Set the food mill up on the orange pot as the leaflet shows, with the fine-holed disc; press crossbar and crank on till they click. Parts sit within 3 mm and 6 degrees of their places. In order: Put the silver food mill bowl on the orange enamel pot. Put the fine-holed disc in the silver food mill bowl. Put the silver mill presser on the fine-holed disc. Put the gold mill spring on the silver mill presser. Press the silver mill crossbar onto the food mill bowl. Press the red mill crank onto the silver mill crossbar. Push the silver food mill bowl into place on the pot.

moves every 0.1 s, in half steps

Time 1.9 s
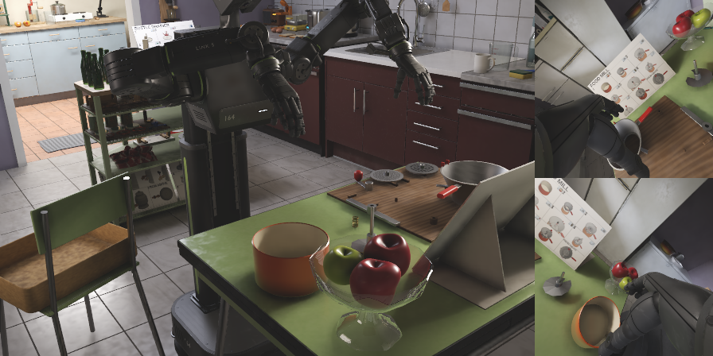C521 R508584545500600500556500417081t513490603i518589604m503589605r489590602l476588586e419554564 L593590622500600500444500583081t513510603i518411604m503410605r489410602l476412586e574531715

R498498501 L498498501
R498498501 B500499500
B500497500
B500494500
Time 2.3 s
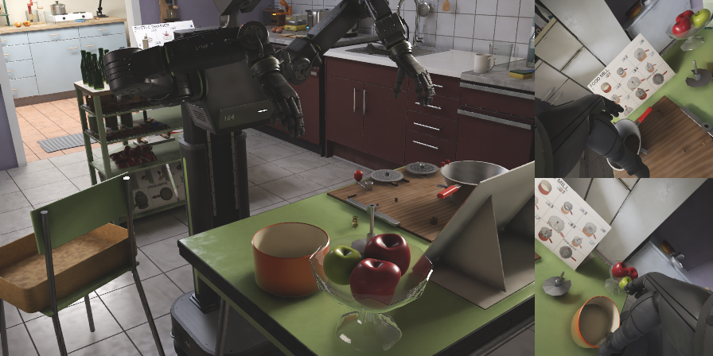C521 R507584544500600500556500417081t513490603i518589604m503589605r489590602l476588586e419554564 L593590621500600500444500583081t513510603i518411604m503410605r489410602l476412586e574531715

L496498500 B500492500
B500492500
B500493500
hold
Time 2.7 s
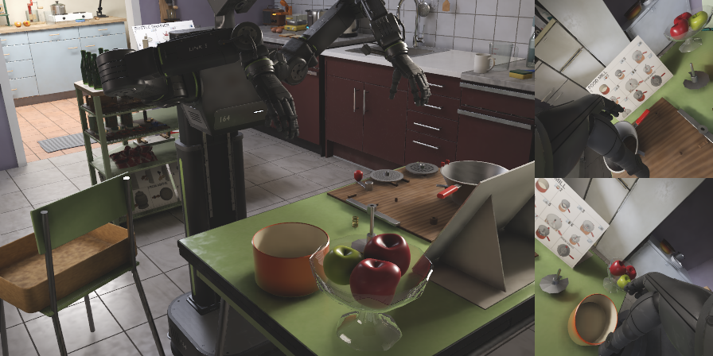C521 R504584542500600500556500417081t513490603i518589604m503589605r489590602l476588586e416554562 L590590619500600500444500583081t513510603i518411604m503410605r489410602l476412586e571531713

hold
hold
hold
hold
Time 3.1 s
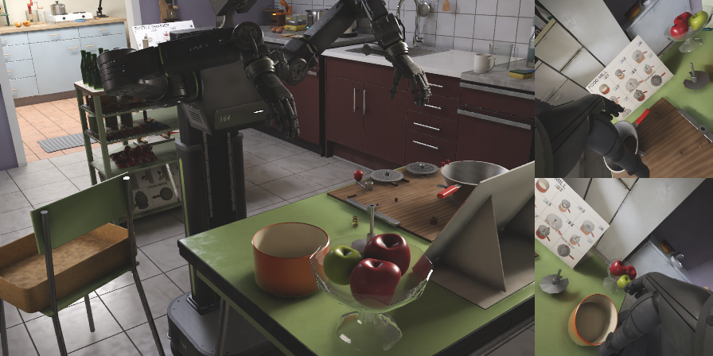C521 R504584543500600500556500417081t513490603i518589604m503589605r489590602l476588586e416554562 L590590620500600500444500583081t513510603i518411604m503410605r489410602l476412586e571531713

hold
hold
hold
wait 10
R476492489497502499500e478490507 L517504486497502499500t500498501i500502501m500503500r500503500l500502501
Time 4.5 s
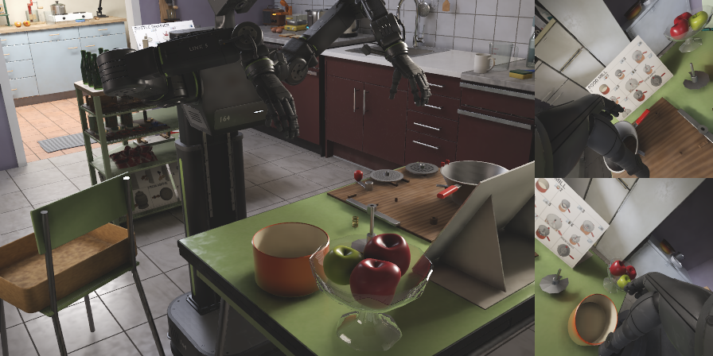C521 R504584543500600500556500417081t513490603i518589604m503589605r489590602l476588586e416554562 L590590619500600500444500583081t513510603i518411604m503410605r489410602l476412586e571531713

R451486477496504498500e453480516 L538510471493504497500t500492501i500508501m500508500r500508500l500506503
R422478460492506495500e425472527 L566522462487508494500t500489501i500512501m500512500r500512500l500508504
R402474449491506494500e408470538 L586534461479510490500t500488500i500512500m500512500r500512500
R388468441488508493500e402476544 L600548478471514488500t500488500i500511500m500512500r500512500l501506503
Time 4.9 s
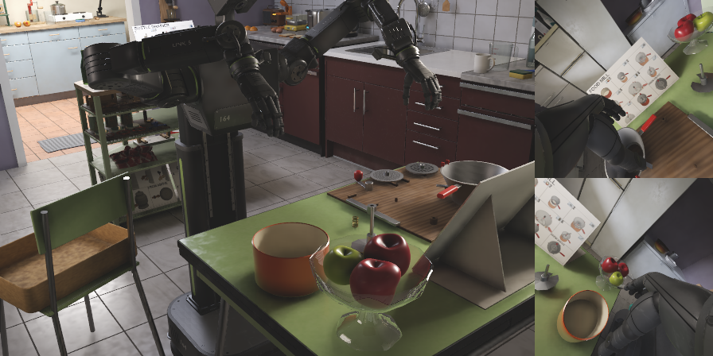C521 R494582537502600496554496416081t513490603i518589604m503589605r489590602l476588586e406550565 L599593614502600494447506585065t513500605i518423605m503422605r490422602l476419589e575535709

R381466439488508493500e402492544 L606558498464518485500t500488500i500511500m500512500r500512500l501509502
R380466440488510493500e410514537 L601564523460520483500t500486500i500512500m500512500r500512500l500513502
R381466439488510493500e418532532 L590568544460520483500t500488500i500511500m500511500r500511500l500514501
R380466437488510496500e428540528 L579568563460520483500t500489498i500505499m500502499r500505500l500507500
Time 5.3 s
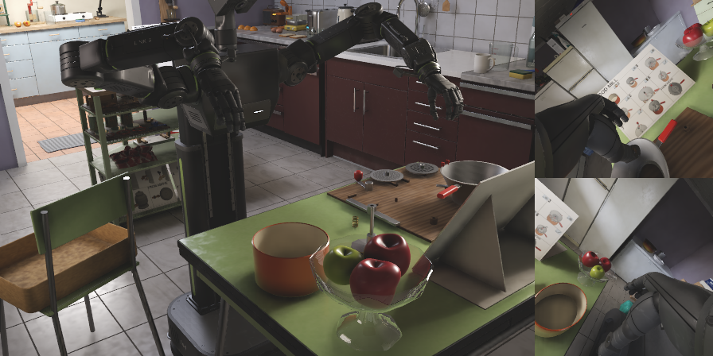C521 R475576526506599490549488414081t513490603i518589604m503589605r489590602l476588586e390551572 L616603614508596474458527587036t513485605i518437605m503436605r490436602l477433592e582551716

R379468435488508496500e434546526 L571568576460520483500t500501500i500502500m500501500l500500499
R378468436488508496500e441544526 L562568584460520483500t500499500i500502500m500503500r500502500l500502500e477750589
R379468438487510494500 L556572590460520483500t501487497i500509498m500506499l500503500e451774560
R384468439487510494500 L547578594460520483500t500500501i500502500m500501500l500503500e426762526
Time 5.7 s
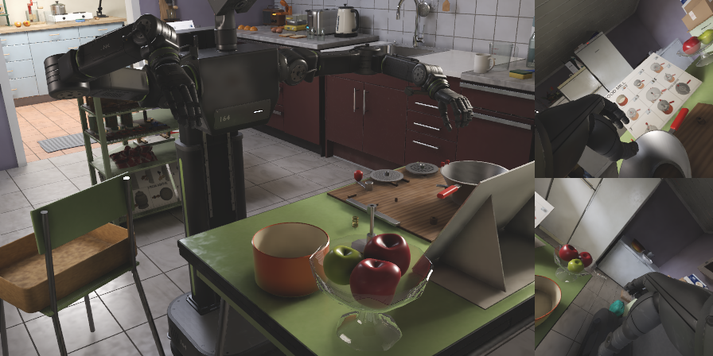C521 R456571515509598483545481413081t513490603i518589604m503589605r489590602l476588586e379559577 L627614627512587452471549582026t513480604i518441605m503440605r490439602l477437592e580588731

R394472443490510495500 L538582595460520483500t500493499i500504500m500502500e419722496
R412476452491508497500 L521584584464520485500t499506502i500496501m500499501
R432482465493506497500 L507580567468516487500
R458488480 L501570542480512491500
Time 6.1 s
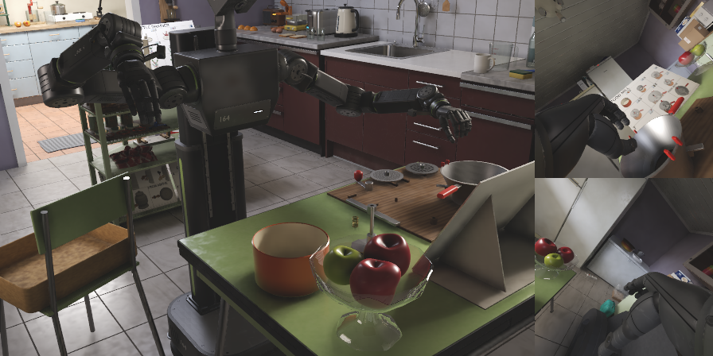C521 R441567507510597477540475412081t513490603i518589604m503589605r489590602l476588586e374564580 L632627640513574434485567573025t512479605i518442605m503440605r490440602l477438592e567620730

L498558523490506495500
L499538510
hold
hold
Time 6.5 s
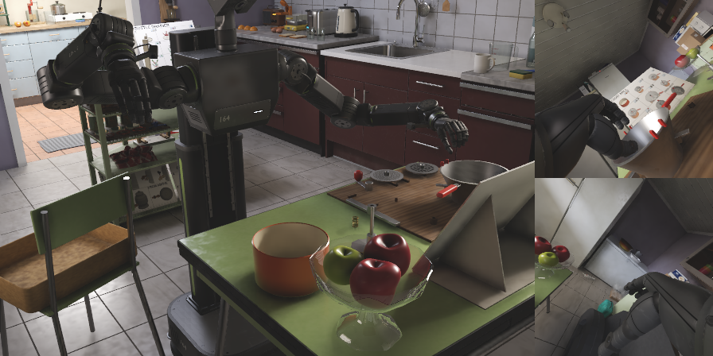C521 R438566505510597476539474412081t513490603i518589604m503589605r489590602l476588586e374564580 L632634642512571430488571570028t512480605i518440605m503440605r490440602l477438592e564627727

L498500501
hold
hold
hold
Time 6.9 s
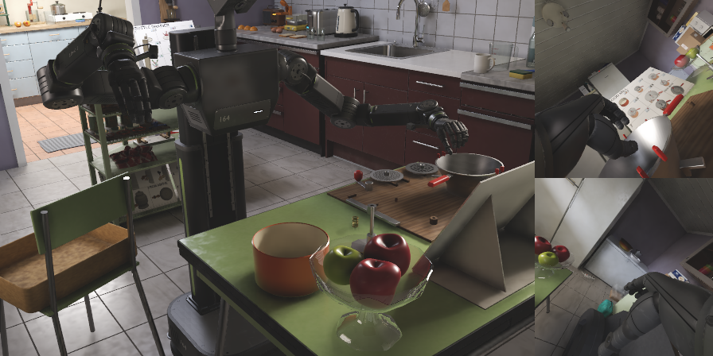C521 R438566505510597476539474412081t513490603i518589604m503589605r489590602l476588586e374564580 L632634642512571430488571570028t512480605i518440605m503440605r490440602l477438592e564627727

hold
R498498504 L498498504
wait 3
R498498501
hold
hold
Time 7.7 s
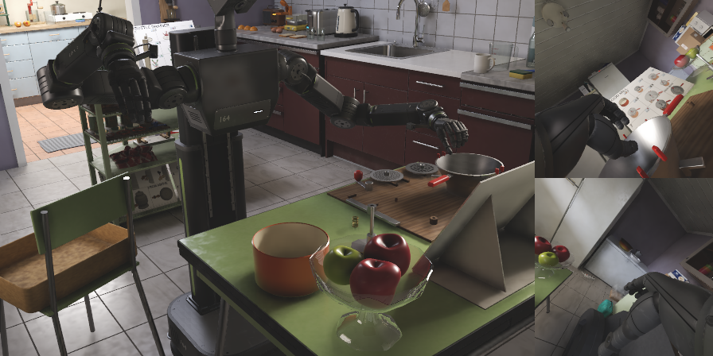C521 R438566505510597476539474412081t513490603i518589604m503589605r489590602l476588586e373564580 L632634642512571430488571570028t512480605i518440605m503440605r490440602l477438592e563627727

L502476506500504500500
L504458514500508500500
L508458531500510500500
L513474549498512501500
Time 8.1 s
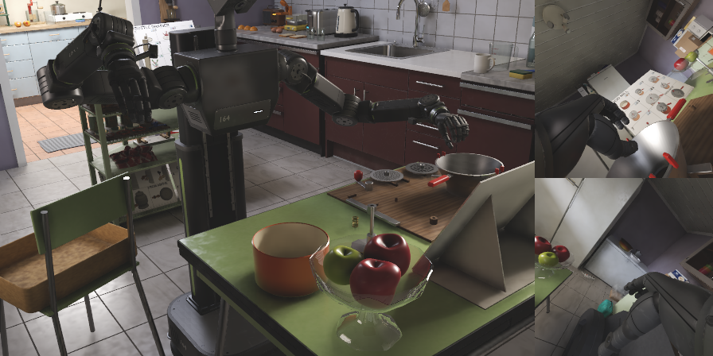C521 R438566505510597476539474412081t513490603i518589604m503589605r489590602l476588586e374564580 L633630644510571430490571570028t512480605i518440605m503440605r490440602l477438592e565624727

L520504568498512501500e510484505
L524524577498514501500
L522532571500514500500
L516530558500512500500
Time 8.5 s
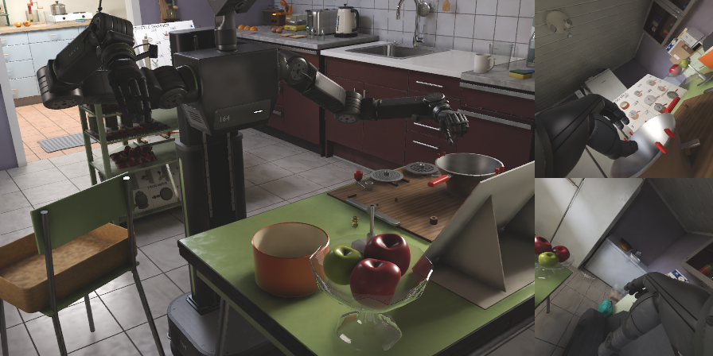C521 R438566505510597476539474412081t513490603i518589604m503589605r489590602l476588586e373564580 L636632656505570429495571570028t512480605i518440605m503440605r490440602l477438592e567622728

L510518537
hold
L501502509
hold
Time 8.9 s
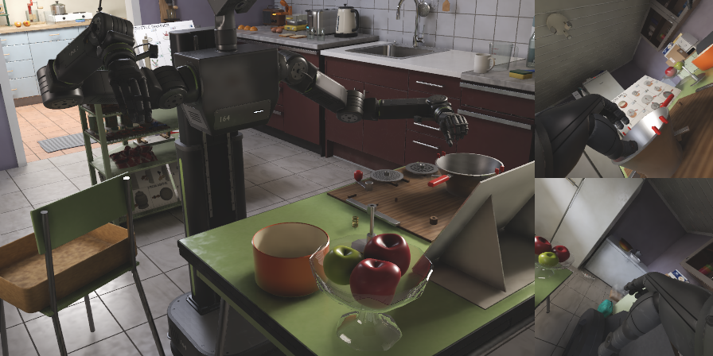C521 R438566505510597476539474412081t513490603i518589604m503589605r489590602l476588586e374564580 L638634660502570429497571570028t512480605i518440605m503440605r490440602l477438592e568622727

L499500503
hold
hold
L500516493t500495500i500504500m500505500r500505500l500505500
L502532484501500497500
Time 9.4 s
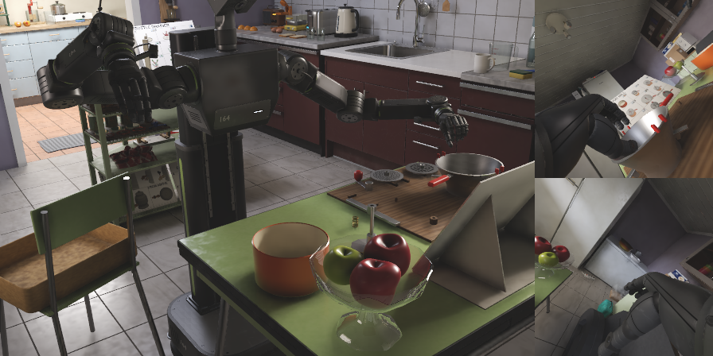C521 R438566505510597476539474412081t513490603i518589604m503589605r489590602l476588586e374564580 L638636660502570429497571570024t512478605i518442605m503442605r490442602l477440592e568622727

L503544479i500504500m500505500l500505500
L503546479t501494499m500501500r500502500
L501546480t500500499i500502500m500501500
L501546480
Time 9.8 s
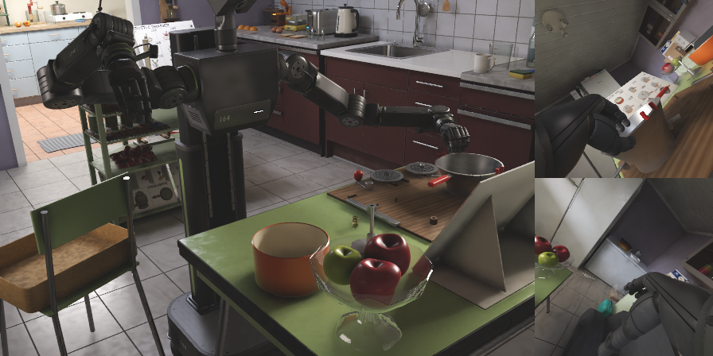C521 R438566505510597476539474412081t513490603i518589604m503589605r489590602l476588586e374564580 L638643656503570429498571570016t513474604i518445605m503445605r490445602l477443592e569624722

L502544482t500502500
L502542482
L501528487
hold
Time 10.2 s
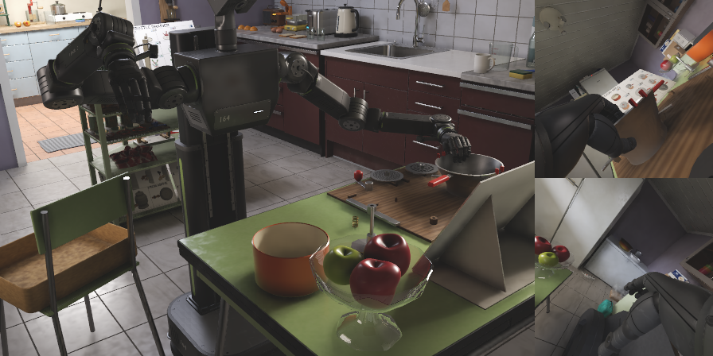C521 R438566505510597476539474412081t513490603i518589604m503589605r489590602l476588586e373564580 L639650653503570429498571570017t513475604i518446605m503446605r490445602l477443592e569626717

hold
hold
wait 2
Lt500496500i500504500m500505500r500505500l500505500
hold
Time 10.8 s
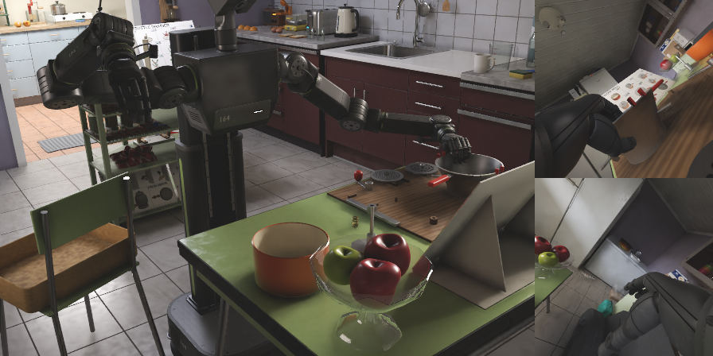C521 R438566505510597476539474412081t513490603i518589604m503589605r489590602l476588586e373564580 L639650653503571429498571571014t513474604i518448605m503448606r490448602l476446592e569626717

Lt500496500i500505500m500506500r500505500l500505500
Lt500496500i500505500m500506500r500505500l500499500
Lt500496500i500505500m500506500r500505500
Lt500496500i500505500m500506500r500506500
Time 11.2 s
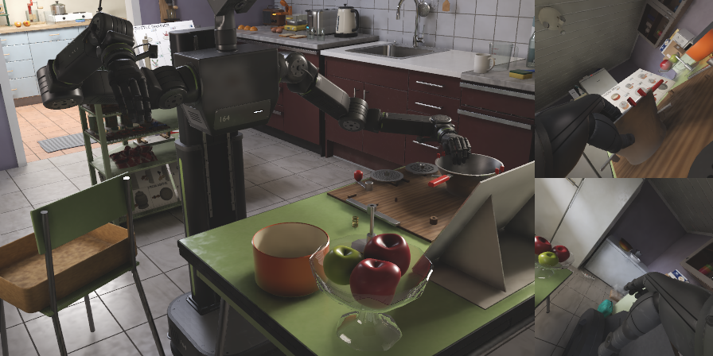C521 R438566505510597476539474412081t513490603i518589604m503589605r489590602l476588586e373564580 L639650653503571429498571571003t513469604i518452606m503455606r489452603l476446592e569626717

Lt500496500i500501500r500501499
Lt500496500r500500499
L499500503t501493497i500506498m500503498r500503499l500501500
Lt502479490i499515494m500507496r501504498
Lt505468480i498522489m501511493r501506497l501502500
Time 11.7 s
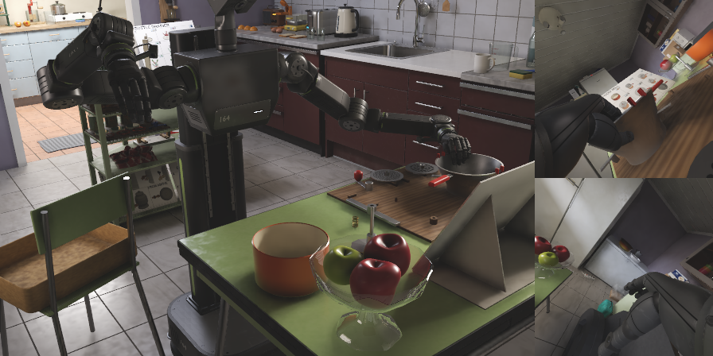C521 R438566505510597476539474412081t513490603i518589604m503589605r489590602l476588586e373564580 L639650653503571429498571571000t513466604i518455606m503457605r489454602l477446592e569626717

Lt505466477i498522488m501512493r501507497l501503500
Lt505466478i497522488r501506498
hold
L498496501l500502499
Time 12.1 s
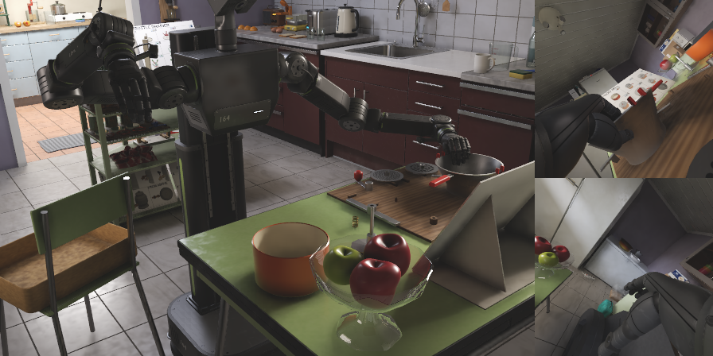C521 R438566505510597476539474412081t513490603i518589604m503589605r489590602l476588586e373564580 L639650653503571429498571571000t514465603i518455605m505457605r490454602l478448592e569626717

Lt504467479
hold
hold
L499472503
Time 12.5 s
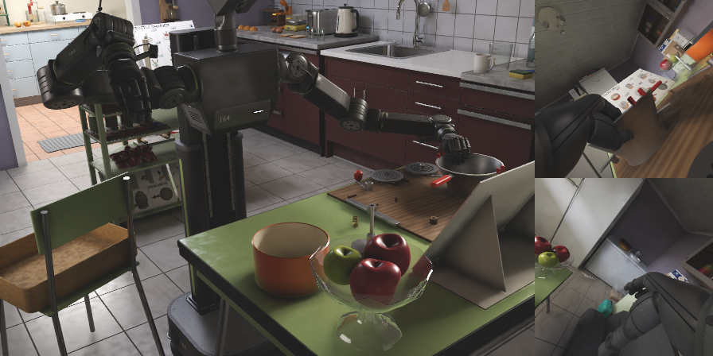C521 R438566505510597476539474412081t513490603i518589604m503589605r489590602l476588586e373564580 L639650653503571429498571571000t514465603i518455605m505458605r490455602l478449591e569626717

L498444501e505482523
L491412494498506501500
L478396481498510501500
L454394463497514502500
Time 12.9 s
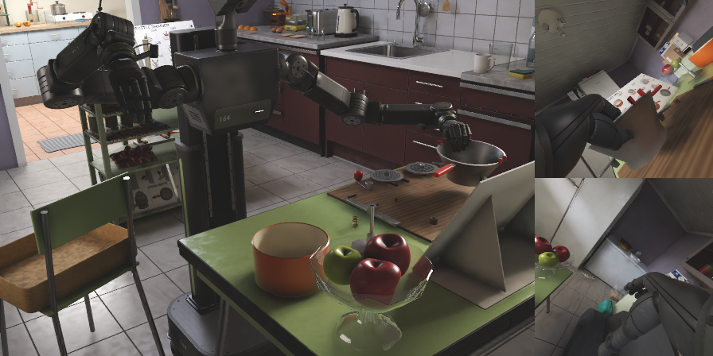C521 R438566506510597476539474412081t513490603i518589604m503589605r489590602l476588586e373564580 L637637651501571430500570571000t515465604i518455605m505458605r490456602l477449591e570623721

L434406443496516500500
L416424426496518500500e493500512
L407442415494518502500t502466478e493506504
L400458412494520502500e493512497
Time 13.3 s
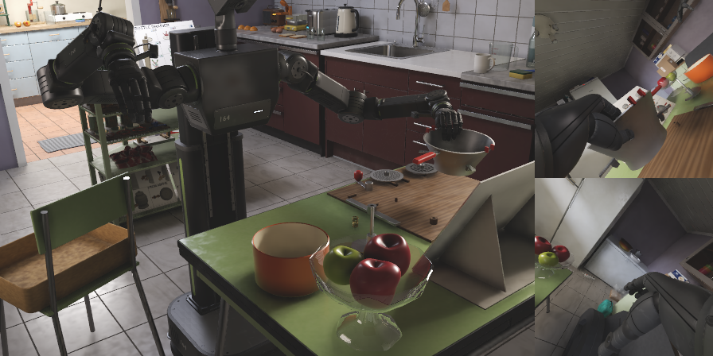C521 R438566505510597476539474412081t513490603i518589604m503589605r489590602l476588586e373564580 L624625639494571430507571571000t515465603i518455605m505458605r490456602l477449591e569622724

L398468409494520502500e495516489
L395474408494520502500e497516481
L396478405494518502500e500516474
L396480405494518502500e503516467
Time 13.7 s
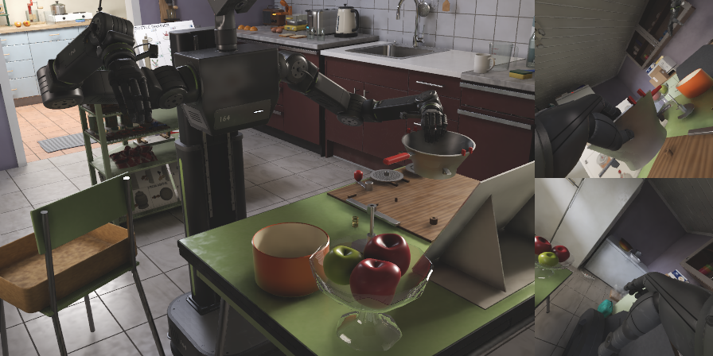C521 R438566505510597476539474412081t513490603i518589604m503589605r489590602l476588586e373564580 L607621623486570430513572568000t515465603i518455605m505458605r490456602l477449591e569623722

L396480405494518502500e507516460
L397480407494518502500e508514454
L397480407494518502500e511514447
L397480407494518502500t501467478i497523488r500503499e510514439
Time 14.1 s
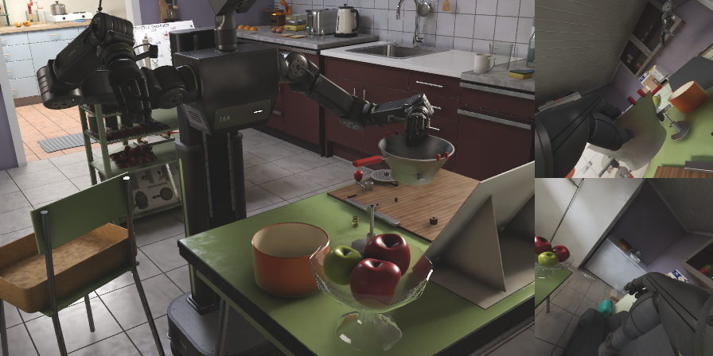C521 R438566505510597476539474412081t513490603i518589604m503589605r489590602l476588586e373564580 L590619608478569431520573566000t515465603i518455605m505458605r490456602l477449591e571625715

L396480405494518502500e510516431
L396478405494518502500e509514422
L396478405494518502500e505516416
L396478405494518502500e501516409
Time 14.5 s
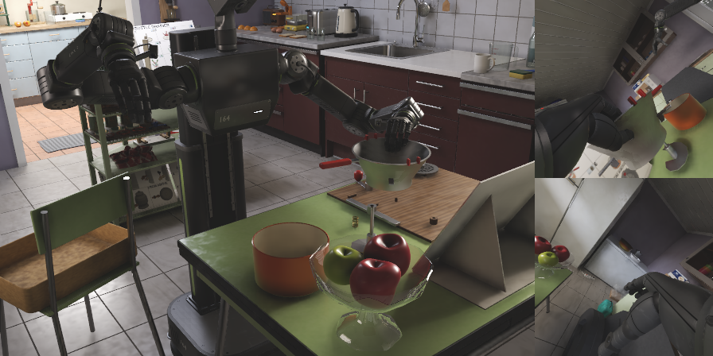C521 R438566505510597476539474412081t513490603i518589604m503589605r489590602l476588586e373564580 L573616592470567432526574562000t515465603i518455606m505458605r490455602l477449591e573627704

L397480407494518502500e496514402
L399480406494518502500e490512397
L397480404494518502500e485510393
L396478405494518502500t500467479m499510494r500504498l501501500
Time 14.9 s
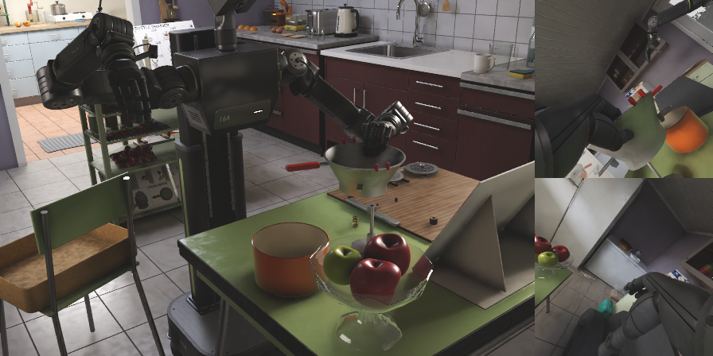C521 R438566505510597476539474412081t513490603i518589604m503589605r489590602l476588586e373564580 L556614576463566435531575558000t515465603i518455606m505458605r490455602l477449591e572629688

L396478405494518502500
L396478405494518502500
L396478405494518502500
L396482405496518500500
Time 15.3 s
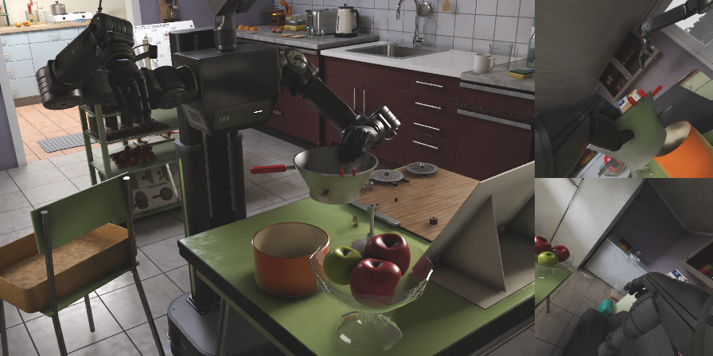C521 R438566505510597476539474412081t513490603i518589604m503589605r489590602l476588586e373564580 L539611560456564438537576553000t515465603i518455605m507458605r489456602l478450591e568629669

L396484405496516500500
L400496408496516500500
L404512414496516500500
L423536433496516500500m498511494l499500500
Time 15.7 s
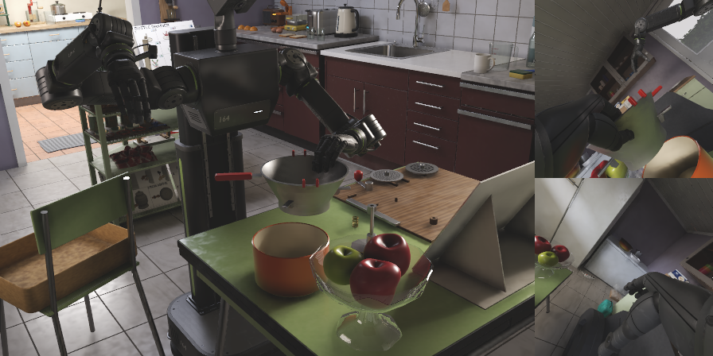C521 R438566505510597476539474412081t513490603i518589604m503589605r489590602l476588586e373564580 L523611545450564442541577549000t515465603i518455605m507458605r489456602l478450591e559627652

L443554453497512502500
L469560475497508502500
L486556490t500467479m501508495r501504499l501501500
L494538499m502507496
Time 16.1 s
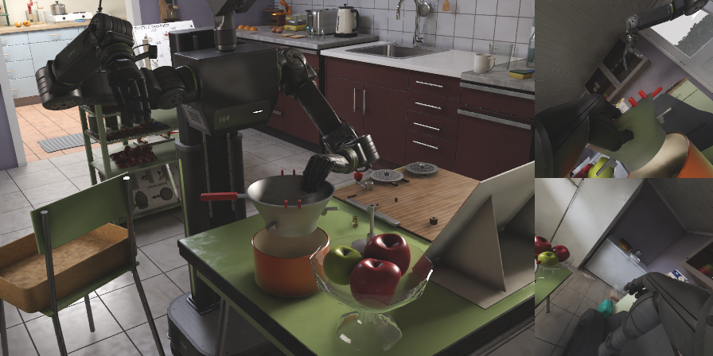C521 R438566505510597476539474412081t513490603i518589604m503589605r489590602l476588586e373564580 L518621541447563444543578546000t514465603i518455606m502459605r489456602l477450591e551628646

hold
L499506503
hold
hold
L500498504497500502500
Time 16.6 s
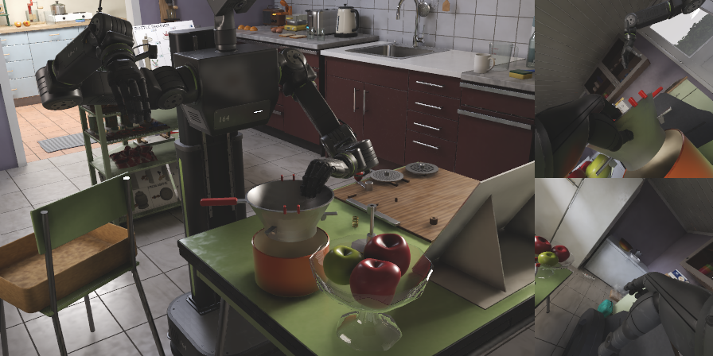C521 R438566505510597476539474412081t513490603i518589604m503589605r489590602l476588586e373564580 L518623540447563444543578546000t513465603i518455606m502459605r489456602l478450591e549629646

hold
hold
L499496503
hold
L501504502t499467479
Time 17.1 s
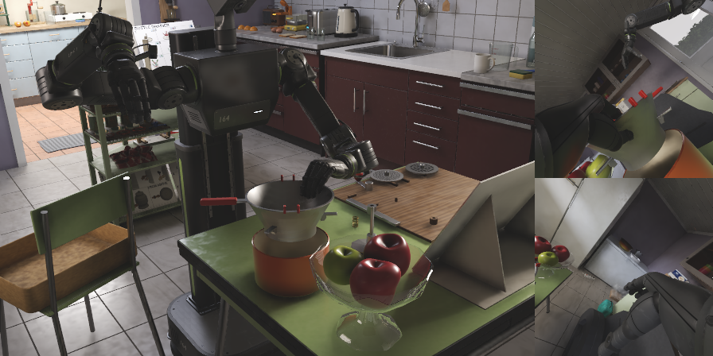C521 R438566505510597476539474412081t513490603i518589604m503589605r489590602l476588586e373564580 L517623540447563443543578545000t513465603i518455606m502459605r489456602l478450591e549629646

L500518500503500501500
L501532497504500500500
L501538497506500501500
L499538498504500500500
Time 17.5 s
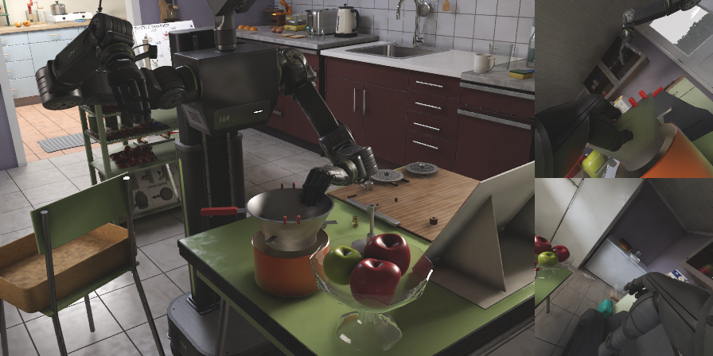C521 R438566505510597476539474412081t513490603i518589604m503589605r489590602l476588586e373564580 L518629539447564445543577548000t513465603i518455606m502459605r489456603l478449591e548630646

L500534500e496502498
L499530503t499468480i498523487m503508495e494502499
L500528504
L500522504
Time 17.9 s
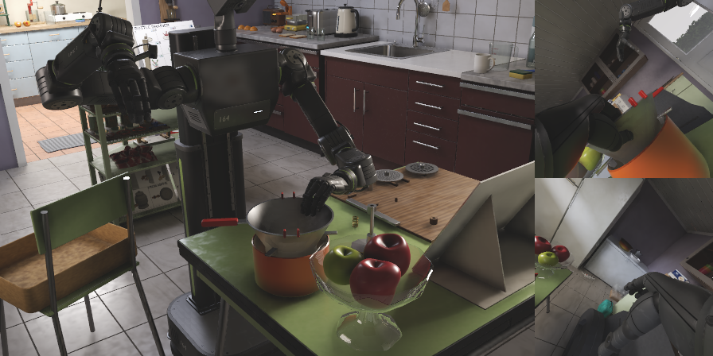C521 R438566505510597476539474412081t513490603i518589604m503589605r489590602l476588586e373564580 L517634539447565446544576549000t513466603i517455605m507458605r490456602l478449591e547630646

L500514504
hold
hold
Lt500467480m497510494l501502499
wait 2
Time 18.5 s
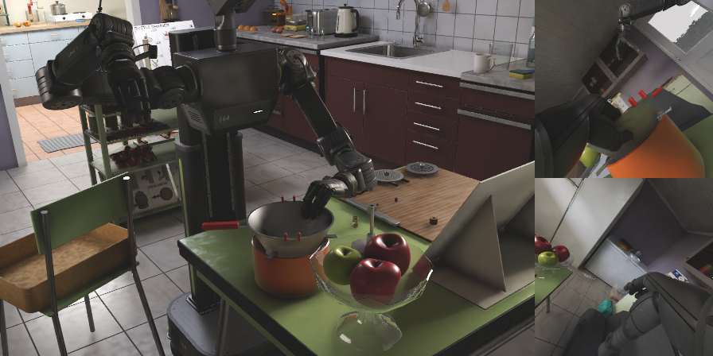C521 R438566505510597476539474412081t513490603i518589604m503589605r489590602l476588586e373564580 L517636539447565446544576549000t513466603i517455605m507458605r490456602l479450591e546631646

hold
L500496504l501500500
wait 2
Lt499482492i499512495m498506497r500502499
Lt500501500i500501500m500501500r500501500l500501500
Li500499500m501499500r500499500l500499500
L500496504t500501500i501499500m501498500r500498500l500498500
L500498504500500500500t500501499i500498499m501498499r500497500l500497500
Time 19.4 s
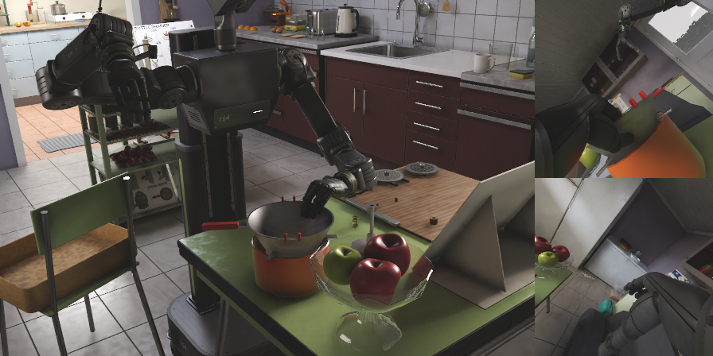C521 R438566505510597476539474412081t513490603i518589604m503589605r489590602l476588586e373564580 L517635539447565446544576548001t513469604i517454606m507456606r490455603l478449591e546631646

Lt500502500i500497500m501497500r500496500l500496500
Lt500508500i500490499m500490500r500492500l499491501
Lt499511501i500487500m498489500r500492499l499489501
Lt499508501i500491500m497490500r500491500l499492500
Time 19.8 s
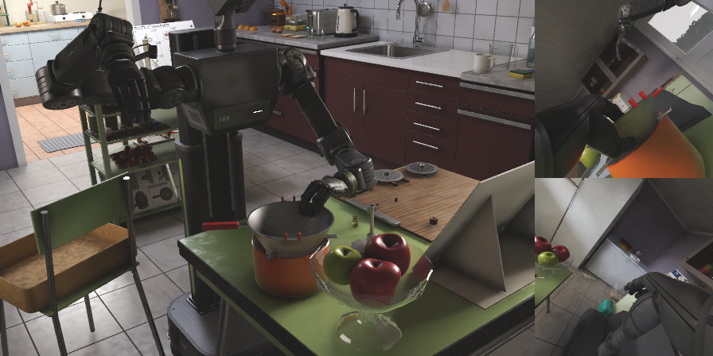C521 R438566505510597476539474412081t513490603i518589604m503589605r489590602l476588586e373564580 L517635540447565446544576548019t513477604i518444605m506446606r490446602l477439592e546631646

Lr500494500l500498500
Lt500501500m498498500l500502500
Ll500503500
hold
L501496502
hold
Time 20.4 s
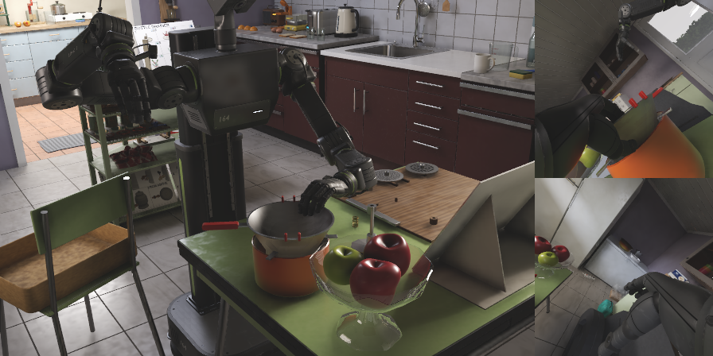C521 R438566505510597476539474412081t513490603i518589604m503589605r489590602l476588586e373564580 L518635539447565446544576548024t512479604i518442605m504443606r489442602l477440592e546631646

hold
hold
L506474513
L512450523
L517428530
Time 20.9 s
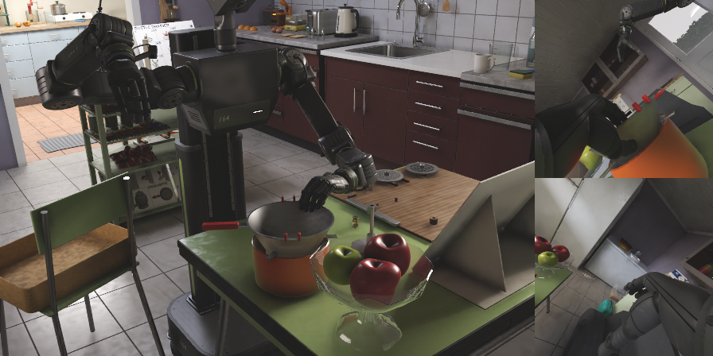C521 R438566505511597476539474412081t513490603i518589604m503589605r489590602l476588586e373564580 L518632541447565446544576549024t512479604i518442605m504443606r489442602l477440592e548630647

L517422534502498499500
L521428539504494500500
L527442549509488499500
L540464572515482497500
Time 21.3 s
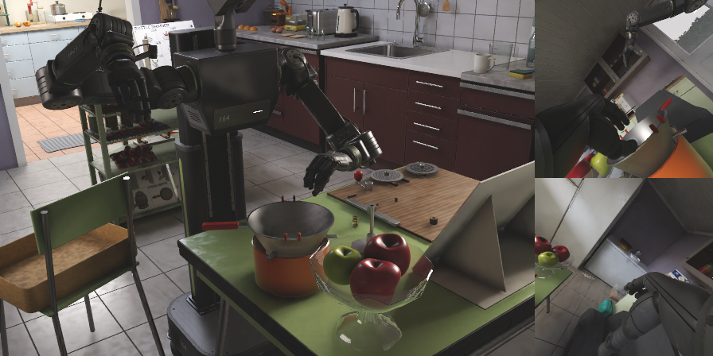C521 R438566505511597476539474412081t513490603i518589604m503589605r489590602l476588586e373564580 L522621546449567446543574552024t512479604i518442605m504443606r489442602l477440592e556629652

L549486594519478497500e577494593
L559502612521476496500e578494614
L562512622524474496500e571490623
L564516625526474495500
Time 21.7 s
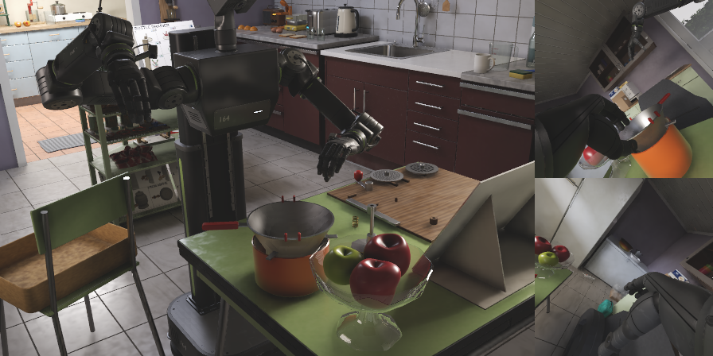C521 R438566505511597476539474412081t513490603i518589604m503589605r489590602l476588586e373564580 L531620563459574447536566565024t512479604i518442605m504443606r489442602l477440592e568628669

L566518627526472495500
L567518626526472495500
L567518626526472495500
L567518626526472495500
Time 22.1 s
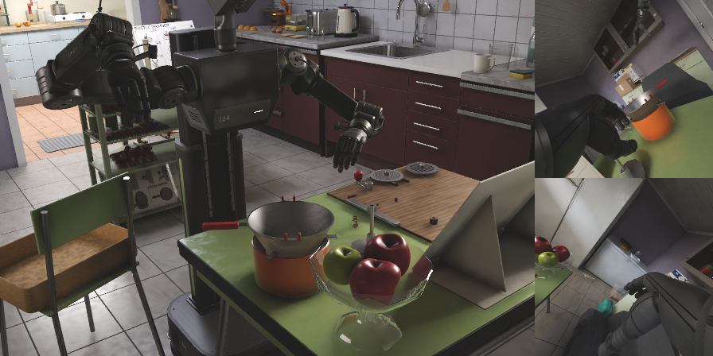C521 R438566505511597476539474412081t513490603i518589604m503589605r489590602l476588586e373564580 L542623583469582452526555579024t512479604i518442605m504443606r489442602l477440592e576624691

L567520626527474494500
L569520625527472494500
L572520625527472494500
L570520626526472493500
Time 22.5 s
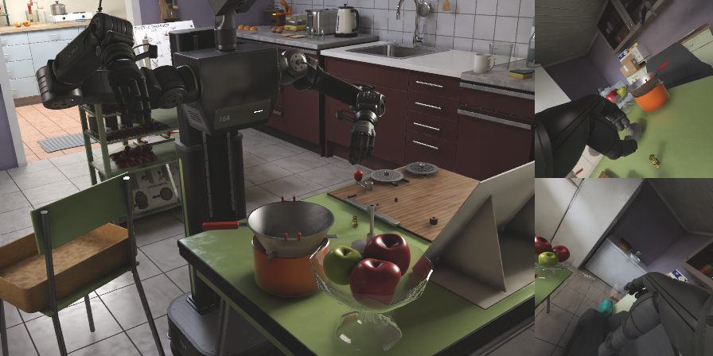C521 R438566505511597476539474412081t513490603i518589604m503589605r489590602l476588586e373564580 L554626604479589460513543589024t512479604i518442605m504443606r489442602l477440592e580612713

L570520626526472493500
Re503498498 L568518623526472493500e505248585
L564518621527474494500
L564518621527474494500
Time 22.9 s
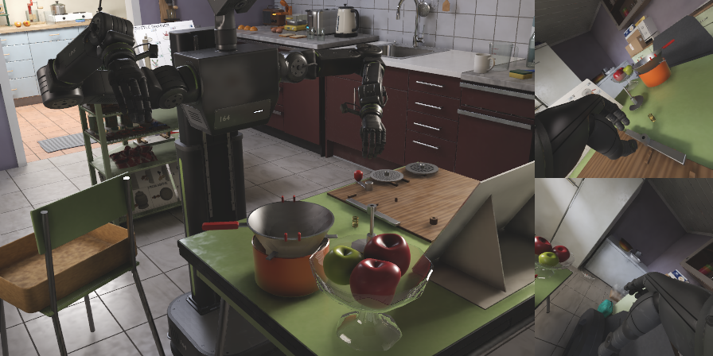C521 R438566506510597476539474412081t513490603i518589604m503589605r489590602l476588586e374564580 L566630624488595471499530596024t512479604i518442605m504443606r489442602l477440592e581576730

L566516624527474494500
L570516626527472494500
L571518628527470494500
L571522623526470495500
